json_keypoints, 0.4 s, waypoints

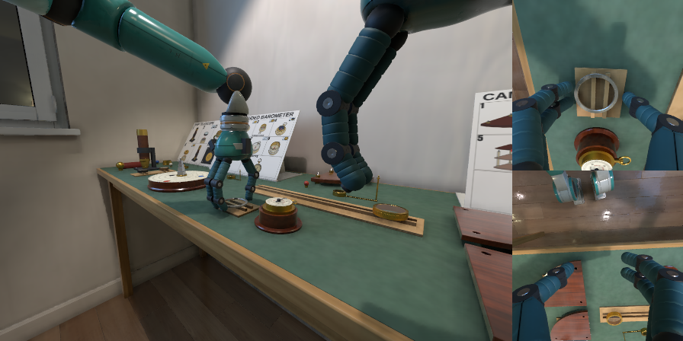R 319 26 133, 0 0 -100, 15 99 0, 63, tips 0 -40 145, 12 39 146, -12 39 147. L 482 314 23, -1 0 -100, 99 -17 -1, 66, tips 0 42 145, 12 -41 147, -12 -40 147. Base. Camera 169 51 154, 82 54 -17, 55 -83 0
{"right": {"points": [319.2, 26.0, 253.0, 312.8, -14.7, 133.0, 325.5, 66.9, 133.1], "thumb": [0.0, -40.5, 145.4], "index": [11.5, 38.9, 146.3], "middle": [-11.5, 39.4, 146.6]}, "left": {"points": [482.8, 313.2, 143.1, 524.3, 306.6, 22.8, 439.8, 320.8, 23.4], "thumb": [0.0, 42.2, 145.4], "index": [11.5, -40.7, 146.6], "middle": [-11.5, -40.5, 146.8]}, "base": [0.0, 0.0, 0.000]}

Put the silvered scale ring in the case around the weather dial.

{"right": {"points": [319.2, 25.9, 253.0, 312.7, -15.2, 133.0, 325.6, 67.2, 133.1], "thumb": [0.0, -41.0, 145.3], "index": [11.5, 39.8, 146.3], "middle": [-11.5, 39.7, 146.6]}, "left": {"points": [482.2, 313.5, 140.9, 522.9, 307.1, 20.6, 440.2, 321.0, 21.1], "thumb": [0.0, 39.7, 145.4], "index": [11.5, -38.4, 146.6], "middle": [-11.5, -38.2, 146.8]}}
